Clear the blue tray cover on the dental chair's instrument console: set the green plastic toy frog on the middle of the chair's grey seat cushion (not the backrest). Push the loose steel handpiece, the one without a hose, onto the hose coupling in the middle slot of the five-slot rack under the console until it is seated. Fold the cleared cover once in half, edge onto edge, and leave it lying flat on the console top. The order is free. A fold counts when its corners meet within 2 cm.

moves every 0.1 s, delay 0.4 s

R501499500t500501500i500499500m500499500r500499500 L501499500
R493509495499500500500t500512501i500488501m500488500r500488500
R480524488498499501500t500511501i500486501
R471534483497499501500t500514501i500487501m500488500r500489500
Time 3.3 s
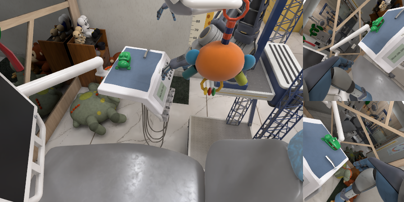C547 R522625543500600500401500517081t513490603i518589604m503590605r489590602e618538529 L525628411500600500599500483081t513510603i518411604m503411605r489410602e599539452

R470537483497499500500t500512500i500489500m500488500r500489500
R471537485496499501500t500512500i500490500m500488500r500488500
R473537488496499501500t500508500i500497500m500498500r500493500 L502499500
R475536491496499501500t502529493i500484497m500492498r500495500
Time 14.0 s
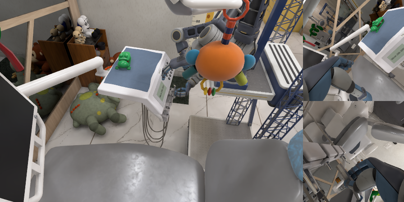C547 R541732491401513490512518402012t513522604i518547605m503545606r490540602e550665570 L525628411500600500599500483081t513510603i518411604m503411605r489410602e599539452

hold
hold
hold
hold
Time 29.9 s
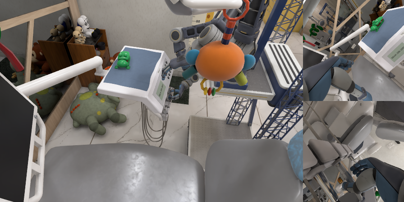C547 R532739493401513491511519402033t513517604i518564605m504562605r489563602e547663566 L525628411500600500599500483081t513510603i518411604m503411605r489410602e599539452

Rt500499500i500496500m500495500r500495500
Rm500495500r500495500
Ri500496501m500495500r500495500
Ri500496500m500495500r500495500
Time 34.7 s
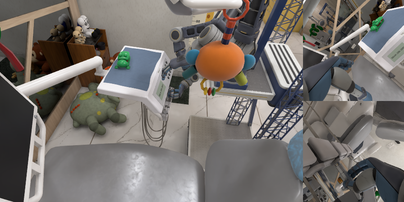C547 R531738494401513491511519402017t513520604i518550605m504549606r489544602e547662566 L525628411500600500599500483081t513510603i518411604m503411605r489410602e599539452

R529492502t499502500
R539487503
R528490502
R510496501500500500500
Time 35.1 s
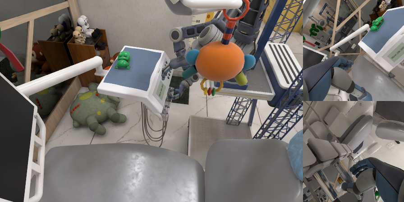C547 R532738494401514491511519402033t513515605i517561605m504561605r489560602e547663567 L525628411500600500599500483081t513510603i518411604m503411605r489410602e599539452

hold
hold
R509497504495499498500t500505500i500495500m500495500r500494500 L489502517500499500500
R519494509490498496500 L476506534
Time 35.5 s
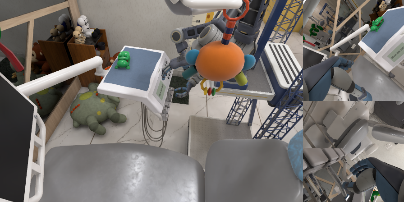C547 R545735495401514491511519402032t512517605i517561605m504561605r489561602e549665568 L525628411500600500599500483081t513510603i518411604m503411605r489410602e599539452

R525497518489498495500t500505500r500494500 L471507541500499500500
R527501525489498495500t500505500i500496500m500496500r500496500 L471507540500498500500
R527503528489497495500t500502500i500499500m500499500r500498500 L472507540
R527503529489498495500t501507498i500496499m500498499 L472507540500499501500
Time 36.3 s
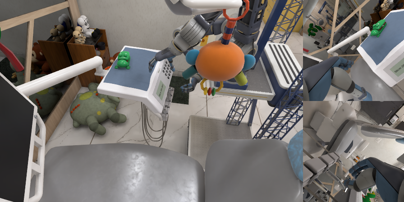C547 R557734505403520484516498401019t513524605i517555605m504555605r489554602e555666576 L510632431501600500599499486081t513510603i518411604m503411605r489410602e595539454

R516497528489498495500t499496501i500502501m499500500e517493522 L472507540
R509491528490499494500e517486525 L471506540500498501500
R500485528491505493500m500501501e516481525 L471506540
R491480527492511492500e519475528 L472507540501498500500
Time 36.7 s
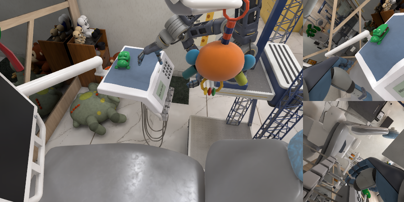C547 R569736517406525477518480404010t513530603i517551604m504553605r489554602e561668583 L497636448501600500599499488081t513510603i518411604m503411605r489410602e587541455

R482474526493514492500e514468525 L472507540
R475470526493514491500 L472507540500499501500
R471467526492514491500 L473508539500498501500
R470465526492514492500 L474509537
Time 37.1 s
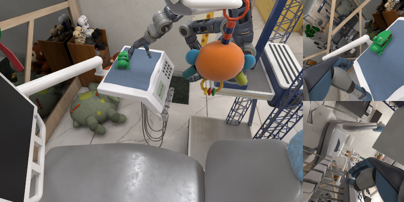C547 R573733530408530474514464408014t512527604i517553605m503553605r489554602e568663593 L483639466500600499600500490081t513510603i518411604m503411605r489410602e575545464

R469465526493514492500 L477511533500499500500
R468465525493514491500 L480514528
R468465525493514491500 L483518523500499501500
R468465526493514491500 L486522519
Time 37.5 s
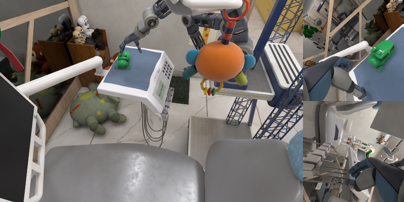C547 R564723540409539487493455411015t512526604i517553605m503554605r489554602e571646601 L472642481500600500600500492081t513510603i518411604m503411605r489410602e565552477

R469465526493515492500 L489524516
R469464526492515492500 L491522514
R468464526492514491500 L495513508
R470467524493513492500 L499504502
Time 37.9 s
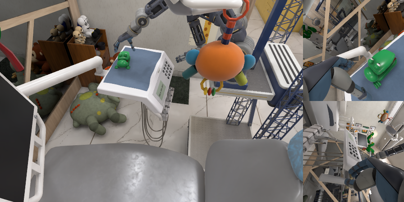C547 R548706554415552503465448422015t512526604i517553605m503554606r489554602e570623603 L461649496500600500600500494081t513510603i518411604m503411605r489410602e556561488

R482479514496508495500
R495492504
hold
R501500500
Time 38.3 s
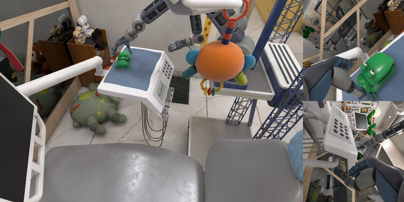C547 R534691566425565514442446439015t512526604i517553605m503554606r489554602e571596597 L457658502500600500600500495081t513510603i518411604m503411605r489410602e551568493

hold
hold
hold
hold
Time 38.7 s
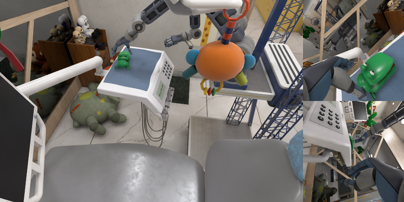C547 R530686570429569517436447445015t512526604i517553605m503554606r489554602e573587593 L457659502500600500600500495081t513510603i518411604m503411605r489410602e551568493

R501499499 L502498499
hold
hold
R501499499
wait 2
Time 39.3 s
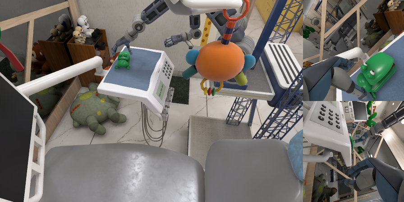C547 R529687570429568517436447445015t512526604i517553605m503554606r489554602e573588593 L457659502500600500600500495081t513510603i518411604m503411605r489410602e551567493

L498514500500501500500
L496528500500502500500
L498531499
L500526500500501500500
L501525500
L501523499
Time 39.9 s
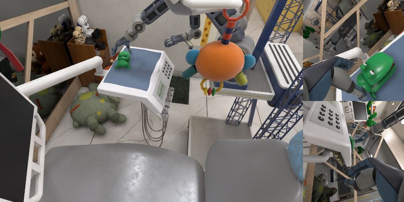C547 R530686570429568517436447445015t512526604i517553605m503554606r489554602e573588593 L456661502500600500600500494081t513510603i518411604m503411605r489410602e550568492

L501513499
hold
hold
Lm500505500r500505500
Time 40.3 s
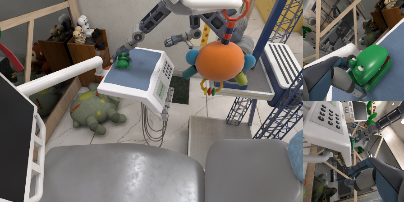C547 R530686570429568517436447445015t512526604i517553605m503554606r489554602e573588593 L455673502500600500600500492081t513510603i518411604m503411605r489410602e544575491

hold
Lm500505500r500505500
Lm500505500r500505500
Lm500505500r500505500
Lm500505500r500505500
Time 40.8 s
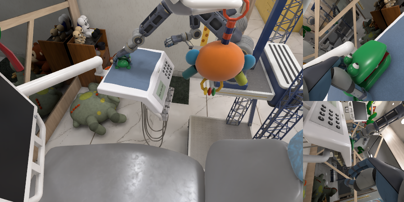C547 R529686570429568517436447445015t512526604i517553605m503554606r489554602e573588593 L455677502500600500600500492081t513511603i518410604m503411605r489411602e542576491

Lm500501500r500502500
Lt500487503i500507502m500503500
Lt500474504i500514504m500506500
Lt501466503i499519504m500510500
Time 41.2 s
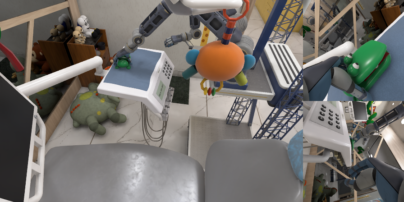C547 R529686570429568517436447445015t512526604i517553605m503554606r489554602e573588593 L455677502500600500600500492081t513511603i518410604m503418605r490418602e542576491

Li500515503m500512500
L501494500t501466501i500517502m500514499r500503500
L501488500i500516502
L501477499m500514499
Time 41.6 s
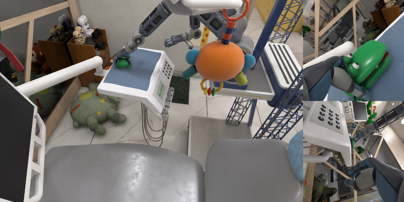C547 R530686570429568517436447445015t512526604i517553605m503554606r489554602e573588593 L455677502500600500600500492077t512506605i518415606m503419605r490420602e542576491

L501470499
L501469500
L500474500
L501484500
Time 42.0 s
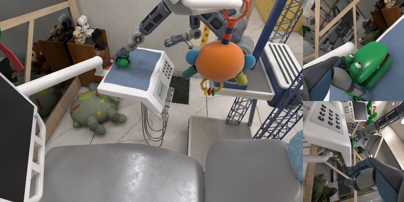C547 R529687570429568517436447445015t512526604i517553605m503554606r489554602e573588593 L455674502500600500600500492074t513505605i518418606m503419605r490423602e543575491

hold
hold
hold
R488485511497507497500 L498499477501496500500
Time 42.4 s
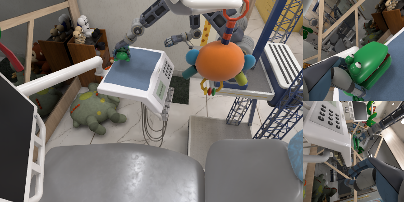C547 R530686570429568517436447445015t512526604i517553605m503554606r489554602e573588593 L455662502500600500600500492074t513505605i518418606m503419605r490423602e548570491

R474470522494513493500 L495499455501492500500
R469465523493514491500 L494498446502491500500
R470467520492514491500 L495498447502491500500
R471471511492514491500 L495498447501491500500
R472476502493514491500 L495498448501491500500
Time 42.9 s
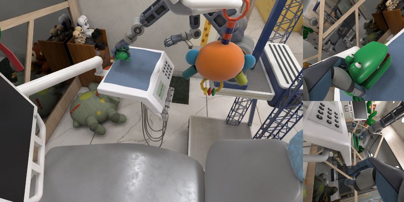C547 R527684572431570518433447449015t512526604i517553605m503554606r489554602e573584591 L455662499500600500600500495074t513505605i518418606m503420605r490423602e548569490

R475482489491511489500 L495498447501491500500t500467501i499513502m501515499
R477487478489509488500 L495498447501491500500
R480492467488508488500 L495499448501491500500
R483496461489507489500 L495499448501491500500
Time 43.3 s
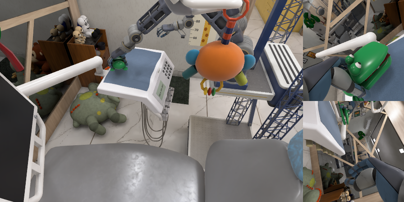C547 R516672580444580522419452468015t512526604i517553605m503554605r489554602e578565576 L453662479500600502600500507074t513505605i518418606m503420605r490423602e545568478

R493495469492507492500 L495499448501491500500
R503493481495509495500 L496500449501491500500
R507491487497509497500 L498503451501491500500e491511481
R507491488498509498500 L499506453501491500500e490513482
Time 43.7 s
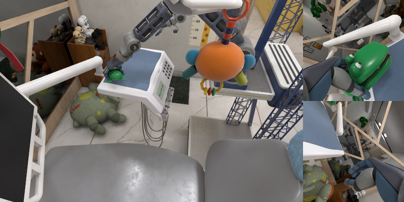C547 R504666571464592516407465490015t512526604i517553605m503554606r489554602e578557563 L450662453500600504598499522074t512505605i518418606m503419605r490423602e542569468

R507491488498509497500 L501511455501492500500e491515481
R507491488498509497500 L503514457501492500500e491516480
R507490488497509497500 L505518460501493500500
R507490488497509497500 L507522463501494500500
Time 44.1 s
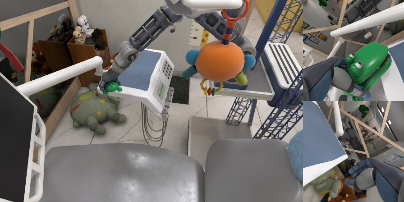C547 R503663561474596511404474505015t512526604i517553605m503554606r489554602e578553553 L448663431500600505594498535074t512505605i518418606m503419605r490423602e539573458

R507491488498509497500 L509527465501495500500
R507491488498509497500 L511530467500495501500
R507491488498509497500 L513534470500495501500
R507491489497509498500 L515538472501495500500
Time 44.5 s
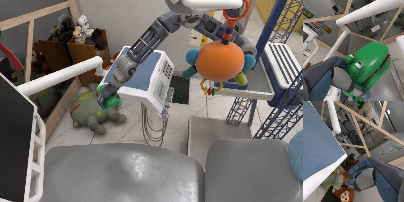C547 R506660555480597510404478519015t512526604i517553605m503554606r489554602e581549544 L449670412500600507589497546074t512505605i518418606m503419605r490423602e535580449

R507491488497509498500 L516540472501495500500
R507491488498509497500 L516540473501496500500t501468501i499512501
R507491488498509497500 L515540473501496500500
R507491489497510497500 L516540473500495500500
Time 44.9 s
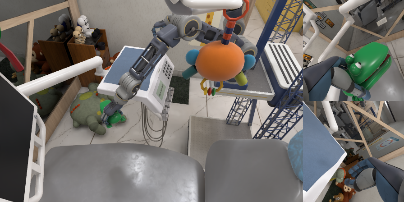C547 R509656550486599509407484533015t512526604i517553605m503554606r489554602e585546535 L453683398499600507585497553074t512505605i518418606m503419605r490423602e533587438

R507491489497510497500 L516540474500495500500
R507491488497509497500 L516540474501495501500
R508491488497509497500 L516540473501495501500
R508491488497510497500 L516540473500495500500
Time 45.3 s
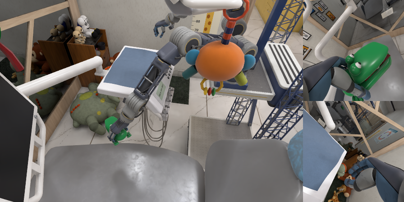C547 R512652544491599507412488546015t512526604i517553605m503554606r489554602e589544527 L459702385499600509581496558074t512505605i517418606m503419605r490423602e533599425

R508491488497510497500 L516540474500496500500
R507492489498508497500 L516540473501496500500
R505495493499505498500 L516540473501495500500
L516540474500495500500
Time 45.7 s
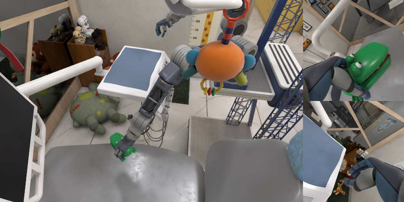C547 R515649539496600503419495558015t512526604i517553605m503554606r489554602e593543523 L466720374498600510576495564073t512505605i517418606m503419605r490423602e535613414

L516540473500495501500
L515537475500495501500
L509522485
L503506495
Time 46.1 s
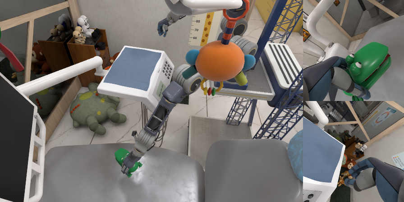C547 R517646535500600501426499567015t512526604i517553605m503554606r489554602e596542523 L473739362498599510572494569073t512505605i517418606m503419605r490423602e538632408

L500498499500500500500
hold
hold
hold
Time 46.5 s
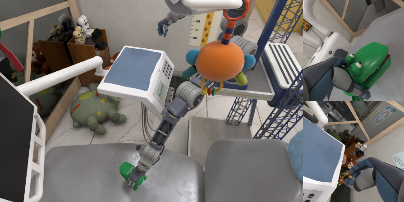C547 R517646534500600501426500567015t512526604i517553605m503554606r489554602e596542523 L478754352497599510567494574073t512505605i517418606m503419605r490423602e543651406

hold
R502499501
L500497501i499511502m501516500
hold
L501498501
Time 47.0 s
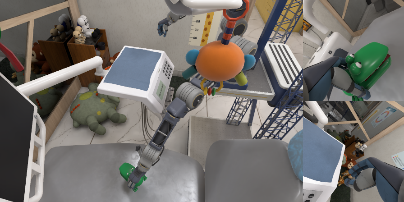C547 R517646535500600501426500567015t512526604i517553605m503554606r489554602e596542523 L478754352498599510567494574073t512505605i517418606m503419605r490423602e543652406

R501499501
hold
R501501501 L501500500
R502508500e499508499 L501506500e500509501
R502516500e500517499 L501515501e499517501
